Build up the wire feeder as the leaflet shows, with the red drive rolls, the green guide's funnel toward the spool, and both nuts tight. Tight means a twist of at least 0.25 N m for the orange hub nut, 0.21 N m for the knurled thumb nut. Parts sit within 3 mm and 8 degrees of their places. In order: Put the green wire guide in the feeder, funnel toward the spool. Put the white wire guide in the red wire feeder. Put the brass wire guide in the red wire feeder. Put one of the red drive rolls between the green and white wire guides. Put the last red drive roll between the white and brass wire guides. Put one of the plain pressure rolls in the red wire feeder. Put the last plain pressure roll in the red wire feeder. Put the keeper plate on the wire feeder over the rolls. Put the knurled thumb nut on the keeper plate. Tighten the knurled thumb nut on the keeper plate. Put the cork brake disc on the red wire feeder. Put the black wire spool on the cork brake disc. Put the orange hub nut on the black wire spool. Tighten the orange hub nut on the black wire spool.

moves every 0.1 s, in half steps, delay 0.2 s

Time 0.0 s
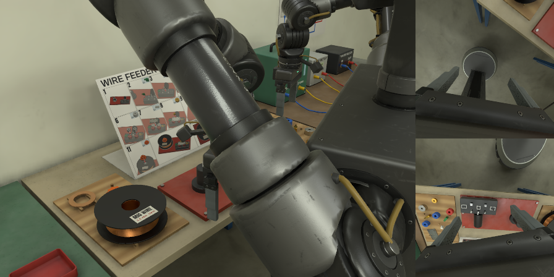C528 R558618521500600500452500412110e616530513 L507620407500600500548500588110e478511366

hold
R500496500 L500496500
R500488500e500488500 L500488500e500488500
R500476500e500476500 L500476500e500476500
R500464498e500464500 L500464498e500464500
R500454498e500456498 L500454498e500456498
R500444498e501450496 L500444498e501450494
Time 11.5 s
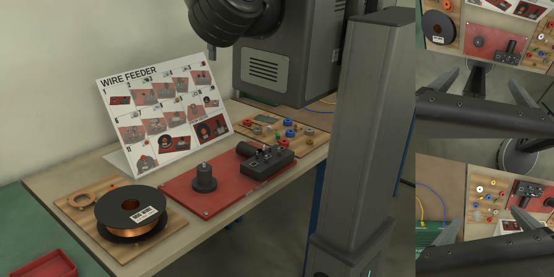C528 R607607604482598492469487406110e667520577 L512574511500600500573500569110e472465482

R445600465505436509500
R440594464507434507500e458584530
R433588465507428507500e444572536
R429578469511424507500e435558539
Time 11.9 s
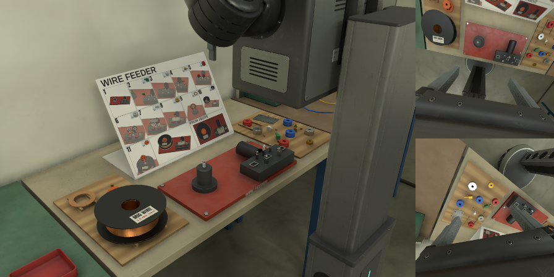C528 R598628597479597487513489401110e661539582 L512574511500600500573500569110e472465482

R433570471513424504500e431548538
R438560476515426504500e426538536
R443550484514426502500e424532535
R450540491516430500500e424522533
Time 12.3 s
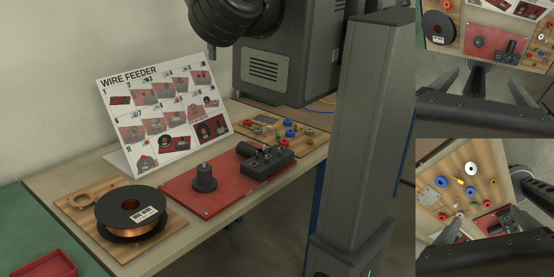C528 R582645591484597484567499426110e646550590 L512574511500600500573500569110e472465482

R455532498516434498500e425512530
R462524505518436496500e427502528
R469518510517442494500e435494525
R476512513515450494500e442492520
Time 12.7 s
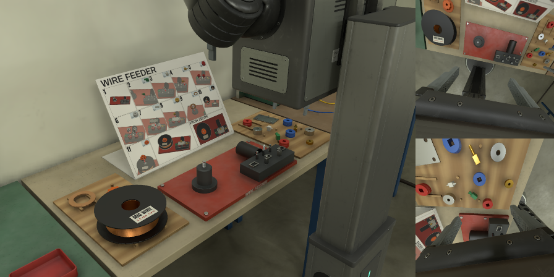C528 R573653590492599489594504467110e631553596 L512574511500600500573500569110e472465482

R480508517513458494500e452494515
R486504516511464494500e459492512
R489504512510472497500e469488510
R493500509506482497500
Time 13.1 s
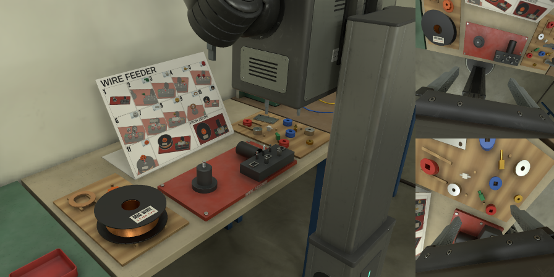C528 R568655593499600497600501499110e620551600 L512574511500600500573500569110e472465482

R497500505504490497500
hold
R500500500
hold
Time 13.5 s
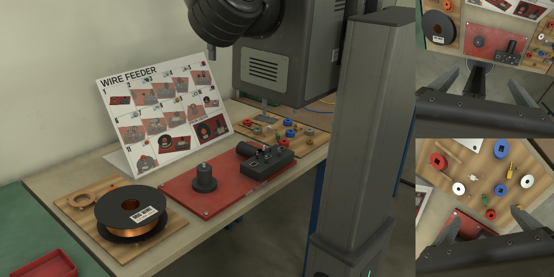C528 R567655595500600500600500508110e617550601 L512574511500600500573500569110e472465482

hold
R500510500500500500460 L494504497500498500492
R500522500500500500460 L483510496500494500500
R500544500500500500460 L469520494500488500500
R498562500500500500460 L454530492500484500500
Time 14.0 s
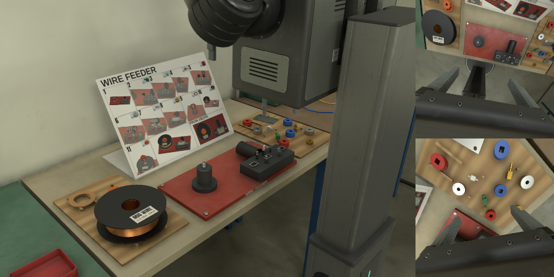C528 R568657595500600500600500508093e617551600 L511575511500600500572500570110e470465482

R498572500500500500461 L436542491500478500500
R498570500 L420550491500470500500
R500552500 L406562489500464500500
R498532498 L395572484500460500500e421556485
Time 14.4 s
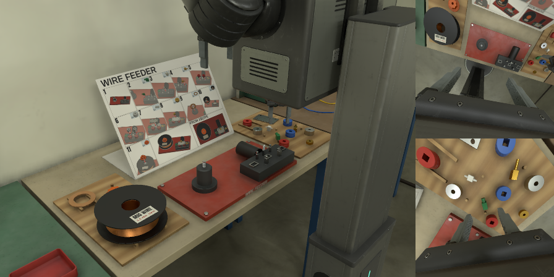C528 R567671595500600500600500508040e613560599 L499583509500600500560500580102e460472481

R500514498 L386578481500458500500
L382578482500456500500e396586462
L382576482500456502500e386608447
L380580482500456502500e395616438
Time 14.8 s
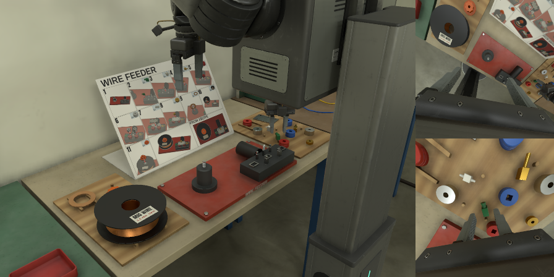C528 R567675595500600500600500508040e612562598 L476598506501600500534500594102e442486476

L380584480500456502500e412608431
L382586480500456502500e423608426
L386584481502456502500e440604428
L387586483502456502500e454598434
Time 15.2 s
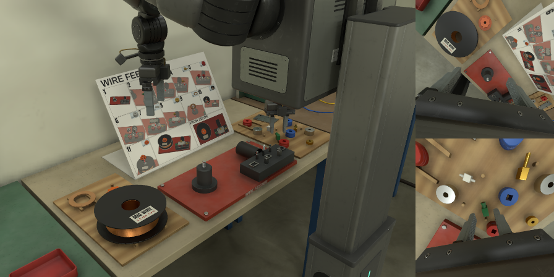C528 R567675595500600500600500508040e612562598 L452616502501600499503501600102e423509462

L387588483500456502500e471588448
L389590485500456502500e481574462
L393590486500456500500
L396590490502456502500
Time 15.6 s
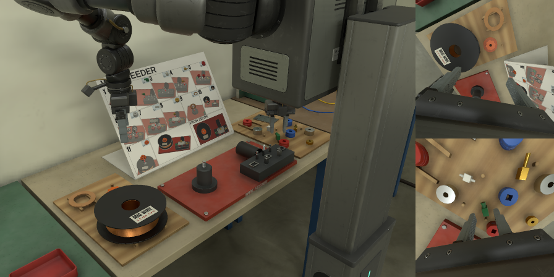C528 R567675594500600500600500508040e612562598 L431632498500600499475501597102e416528451

L402596489502456502500
L410598488502458502500
L426592492502466502500
L441588496502472502500
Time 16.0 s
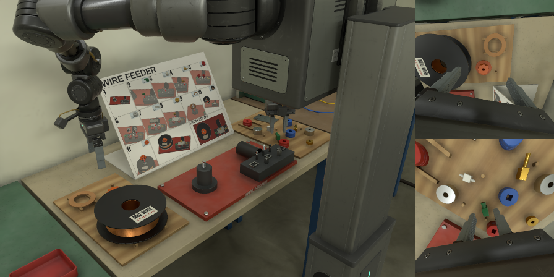C528 R567675595500600500600500508040e612562598 L411651494501600499447501585102e416543449

L462574503
L479560507
L491542507
L497528505
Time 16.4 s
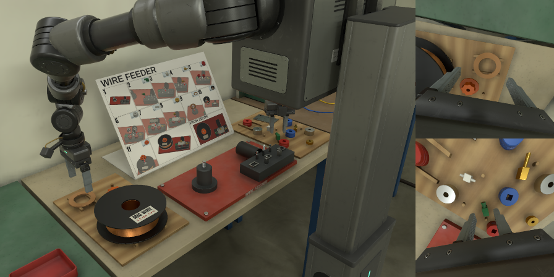C528 R567675595500600500600500508040e612562598 L400668492501600499434501575102e421556454

hold
L500504502
L500500500
hold
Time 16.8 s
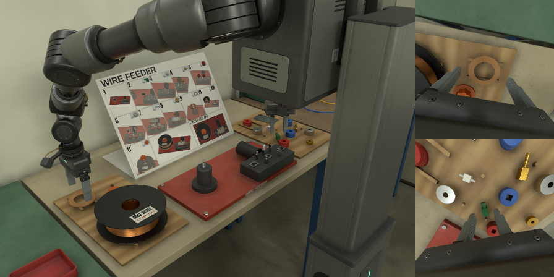C528 R567675595500600500600500508040e612562598 L399673493500600500434500575102e423560455

hold
R500500500
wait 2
R502508500
R502518500
R502522498
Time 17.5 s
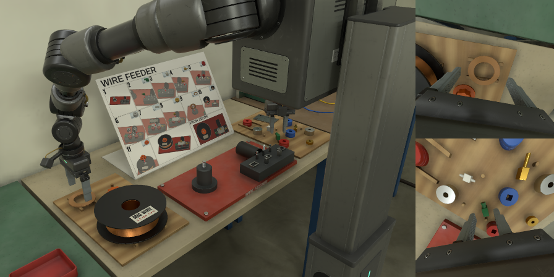C528 R567676595500600500600500508040e612563598 L399674493500600500434500575102e423560455

R500520498
R500512500
hold
hold
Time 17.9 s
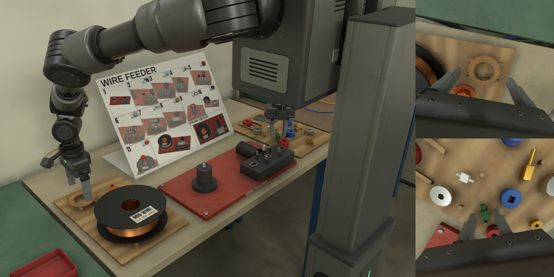C528 R567680594500600500600500508040e610565597 L399674493500600500434500575102e423560455

R500500500500500500460
hold
hold
hold
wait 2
